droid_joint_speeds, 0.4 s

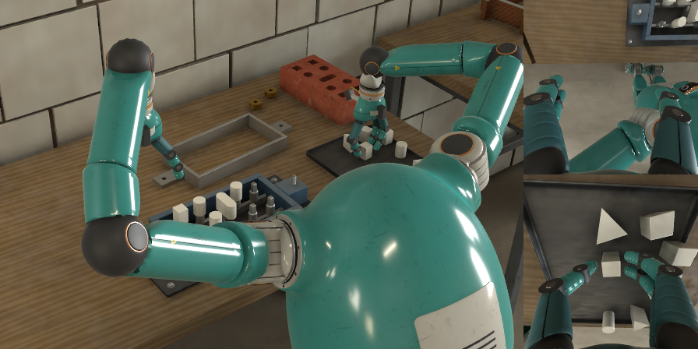R joints 110 90 -90 108 -79 77 -59, 480 -346 883, 0 0 -100, 15 -99 0, 38, tips 0 -28 145, 12 27 147, -12 27 147. L joints 79 131 -11 115 -37 115 -53, 244 366 1184, 0 0 -100, 0 -100 0, 126, tips 0 75 145, 12 -74 147, -12 -74 147. Torso joints 403. Base. Camera -869 859 2059, 68 -45 -58, -54 -84 2

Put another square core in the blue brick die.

[0.00, 0.00, 0.00, 0.00, 0.00, 0.00, 0.00, 0.83, 0.000, 0.009, 0.000, 0.000, -0.014, 0.000, 0.000, -0.011, 0.000, 0.00, 0.00, 0.00, 0.00, 0.00, 0.00, 0.00, 0.00, 0.000, 0.000, 0.000, 0.000, 0.000, 0.000, 0.000, 0.000, 0.000, 0.000, 0.000, 0.000, 0.000]
